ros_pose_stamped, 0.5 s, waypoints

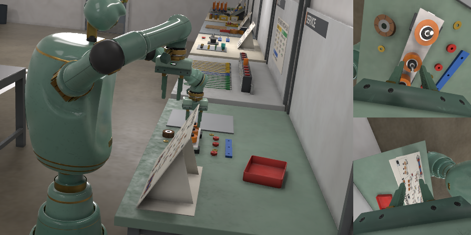R 384 -238 378, 0 1 -100, -100 4 0, 36. L 450 380 94, 0 0 -100, 99 15 0, 42. Base. Camera 490 -1731 769, -5 95 -30, 99 8 9
right_pose: {position: {x: 0.3839, y: -0.2376, z: 0.3784}, orientation: {x: -0.694, y: 0.720, z: 0.003, w: 0.002}}
right_gripper: {position: 0.0357}
left_pose: {position: {x: 0.4501, y: 0.3797, z: 0.0937}, orientation: {x: 0.650, y: 0.760, z: 0.000, w: 0.002}}
left_gripper: {position: 0.0416}
base: {forward: 0.0000, left: 0.0000, turn_left: 0.000}

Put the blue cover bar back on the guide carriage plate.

right_pose: {position: {x: 0.3837, y: -0.2378, z: 0.3785}, orientation: {x: -0.694, y: 0.720, z: 0.002, w: 0.002}}
left_pose: {position: {x: 0.4950, y: 0.3770, z: 0.1339}, orientation: {x: 0.663, y: 0.749, z: 0.001, w: -0.002}}
left_gripper: {position: 0.0481}
